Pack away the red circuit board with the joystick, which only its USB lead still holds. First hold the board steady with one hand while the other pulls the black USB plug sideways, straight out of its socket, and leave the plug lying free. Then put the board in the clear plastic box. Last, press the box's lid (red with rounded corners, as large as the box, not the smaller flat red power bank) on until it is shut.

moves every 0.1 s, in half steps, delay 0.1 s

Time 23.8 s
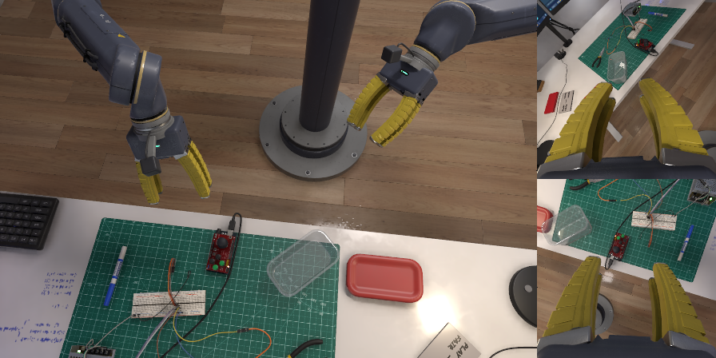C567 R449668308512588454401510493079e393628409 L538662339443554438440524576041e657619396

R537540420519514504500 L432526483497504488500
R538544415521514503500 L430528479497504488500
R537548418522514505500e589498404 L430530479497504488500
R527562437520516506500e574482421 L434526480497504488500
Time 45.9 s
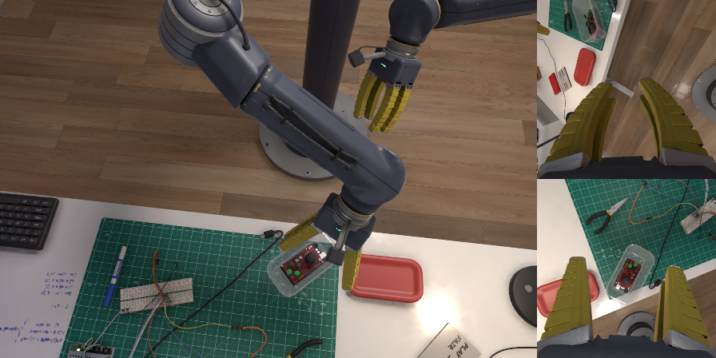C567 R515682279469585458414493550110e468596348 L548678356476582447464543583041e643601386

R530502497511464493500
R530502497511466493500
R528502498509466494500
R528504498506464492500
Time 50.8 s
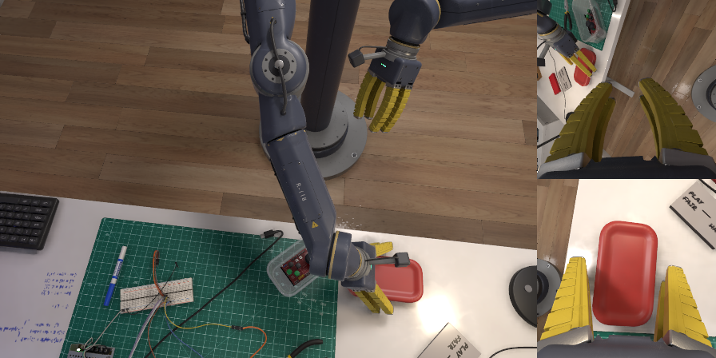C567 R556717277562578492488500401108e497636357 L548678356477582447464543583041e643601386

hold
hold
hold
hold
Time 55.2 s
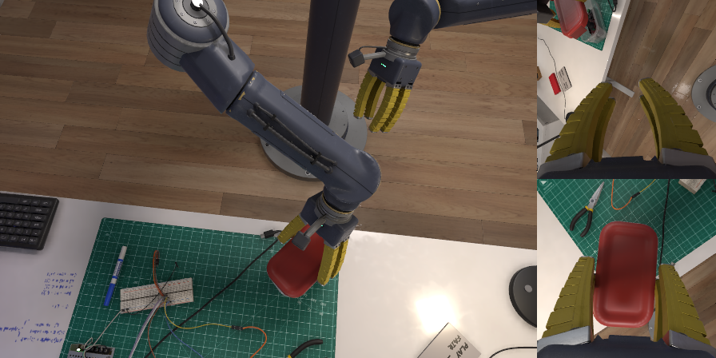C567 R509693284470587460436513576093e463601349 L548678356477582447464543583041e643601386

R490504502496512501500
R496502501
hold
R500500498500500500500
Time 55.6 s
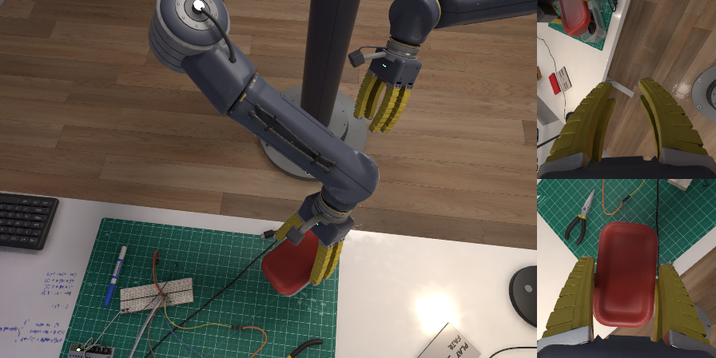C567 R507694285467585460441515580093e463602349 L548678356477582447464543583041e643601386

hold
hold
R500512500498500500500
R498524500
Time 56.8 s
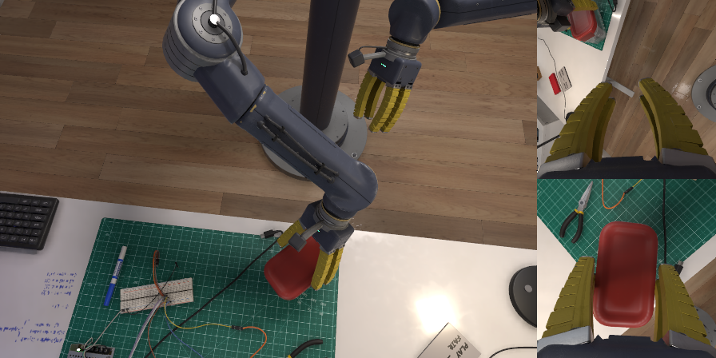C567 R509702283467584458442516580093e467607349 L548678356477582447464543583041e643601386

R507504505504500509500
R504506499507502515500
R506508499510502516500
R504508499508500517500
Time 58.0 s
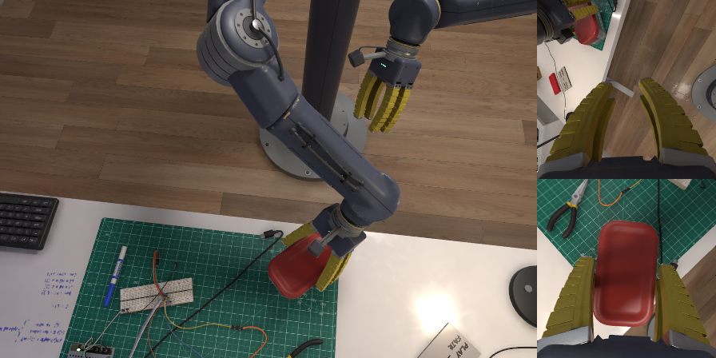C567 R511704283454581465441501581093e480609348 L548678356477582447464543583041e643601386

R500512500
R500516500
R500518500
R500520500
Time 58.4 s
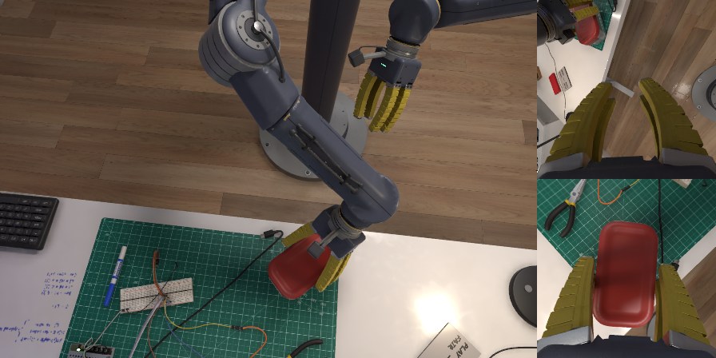C567 R511705283454582465441501581093e481610348 L548678356477582447464543583041e643601386

R500522500
hold
hold
R500512502498500502514
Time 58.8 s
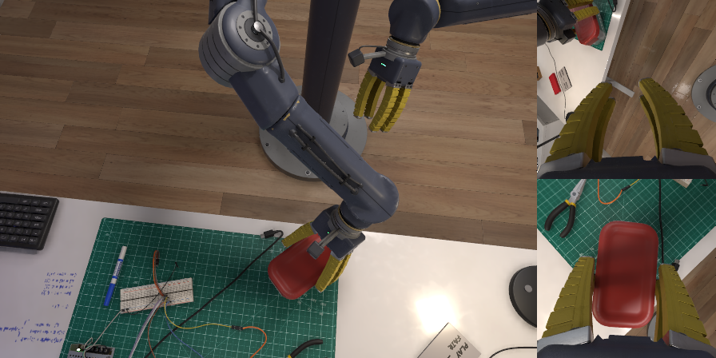C567 R511705283454582465441501581093e481610348 L548677356477582447464543583041e643601386

R500506502
R500502502
R498494498500500500500
hold
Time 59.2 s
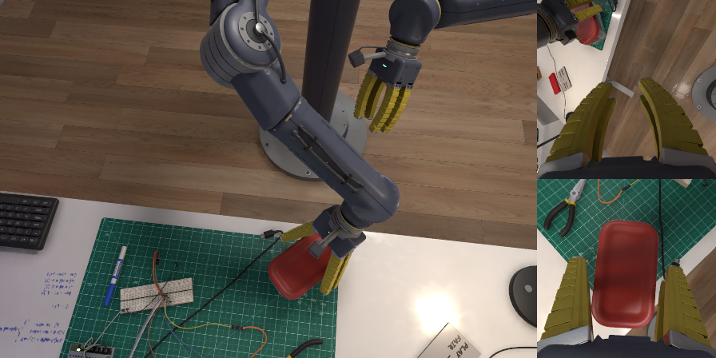C567 R511705283453581465441501581110e481610348 L548678356477582447464543583041e643601386

R500496500 L500500500
hold
hold
R500488500
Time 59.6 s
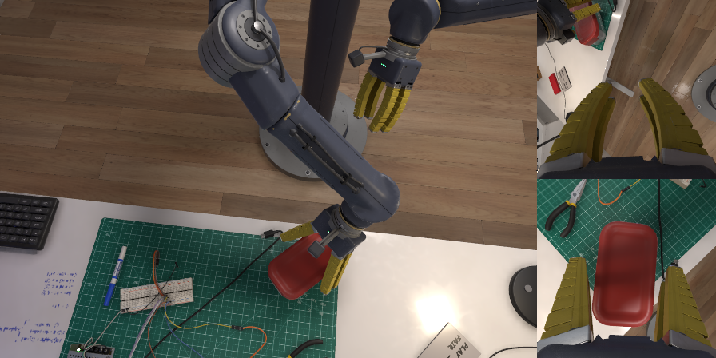C567 R511705283454581465441501581110e481610348 L548678356477582447464543583041e643601386

R500474500
R500458500
R502446502
R507432503
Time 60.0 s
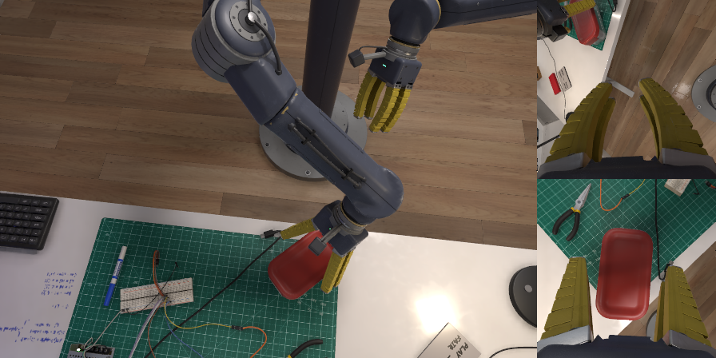C567 R511698283454581465441501580110e479605348 L548678356477582447464543583041e643601386

R510426508
R512422509
R515424511
R515434511
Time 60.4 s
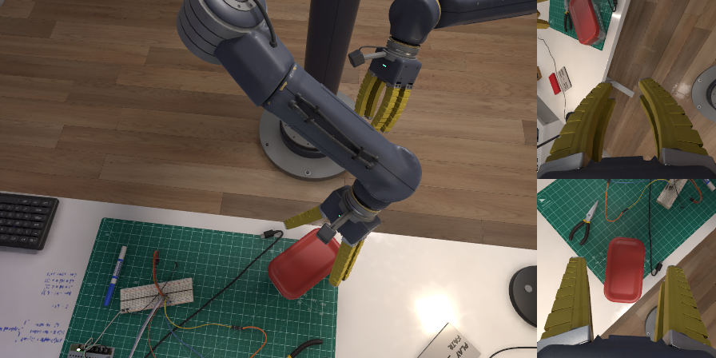C567 R513681285454581465440501580110e477594347 L548678356476582447464543583041e643601386

R510448508
R505466505
R505482503
hold
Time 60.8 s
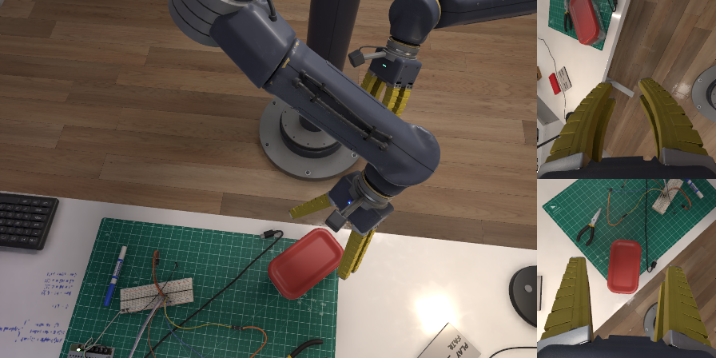C567 R515671287454581465441501580110e476585347 L548678356477582447464543583041e643601386

hold
hold
R500500500
hold
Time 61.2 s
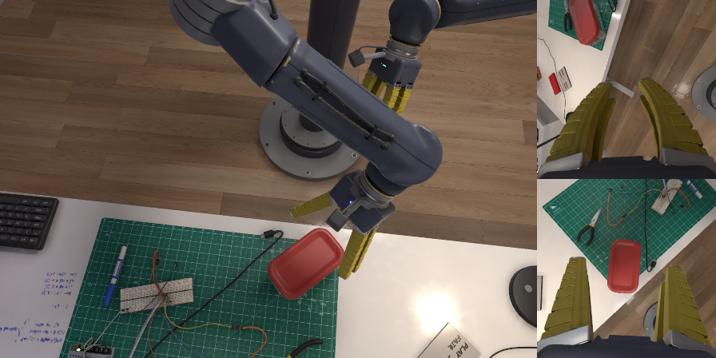C567 R515671287454581465441501581110e476585347 L548678356477582447464543583041e643601386

hold
hold
hold
hold
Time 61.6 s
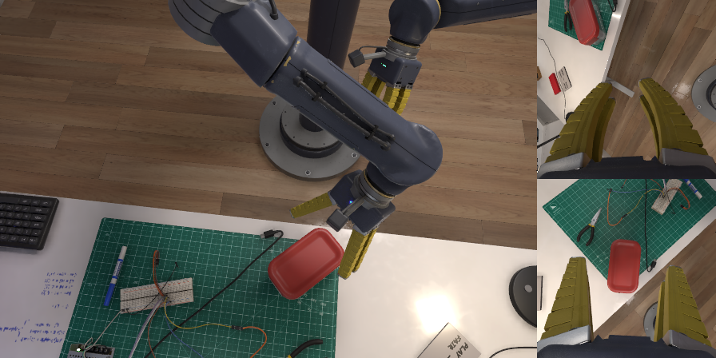C567 R515671287454581465441501581110e476585347 L548678356477582447464543583041e643601386

done
